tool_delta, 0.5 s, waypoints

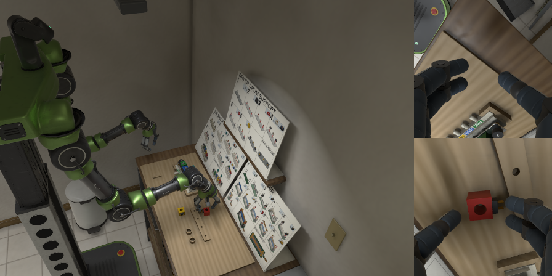R 42 1291 999, -2 100 0, -99 -2 -12, 48, tips 0 -33 146, 12 32 147, -12 33 147. L -273 1227 1369, 0 100 -1, 55 1 83, 33, tips 0 25 145, 12 -24 147, -12 -24 147. Base. Camera 1353, 2 65 76, 100 -4 0

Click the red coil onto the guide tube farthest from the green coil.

R498500518500500500501t500500500i500500500m500500500 L500500500500500500501t500500500i500500500m500500500 B500500500
